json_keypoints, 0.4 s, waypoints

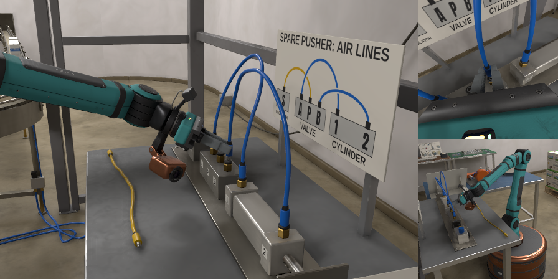R 550 188 130, 90 -10 -43, -11 -99 -1, 15. Camera 467 -728 452, 4 95 -31, 100 -5 1
{"arm": {"points": [443.0, 199.7, 182.1, 552.5, 204.7, 130.3, 548.5, 170.4, 130.1]}}

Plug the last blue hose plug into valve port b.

{"arm": {"points": [444.2, 199.2, 162.6, 551.0, 197.1, 106.9, 548.7, 177.2, 106.9]}}
